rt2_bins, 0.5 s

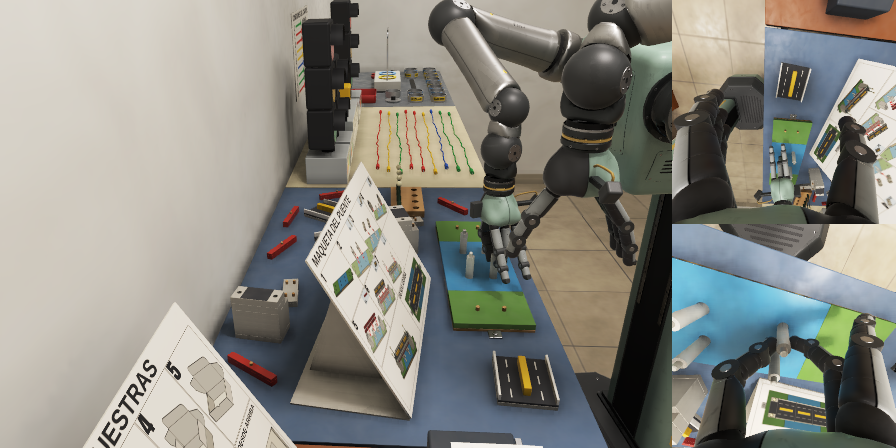R 342 66 65, -2 4 -100, -24 97 4, 10, tips 0 -15 145, 23 85 143, 0 12 146, -23 85 143. L 349 400 265, 0 0 -100, 100 -8 0, 126, tips 0 76 145, 23 -74 147, 0 -74 147, -23 -74 147. Base. Camera 676 1082 636, -1 -90 -43, -100 2 -3

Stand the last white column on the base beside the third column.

0 128 128 123 128 128 128 255 128 128 128 128 128 128 128 128 128 128 128 128 128 128 128 128 128 128 0 128 128 128 128 128 128 128 128 128 128 128 128 128 128 128
